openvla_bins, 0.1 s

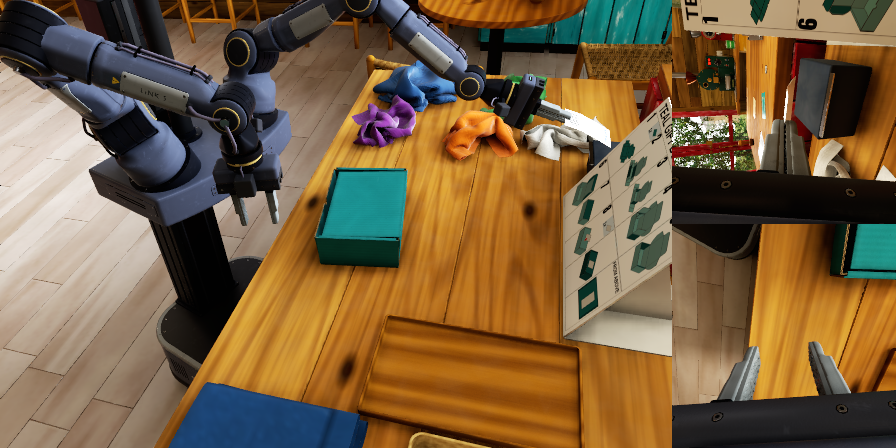R -142 -13 1035, 11 77 63, 99 -7 -10, 47. L 514 -241 1255, 93 37 -9, -21 69 69, 0. Base. Camera 808, -9 -77 -63

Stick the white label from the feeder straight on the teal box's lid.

128 128 128 128 128 128 109 128 128 128 128 128 128 1 128 128 128
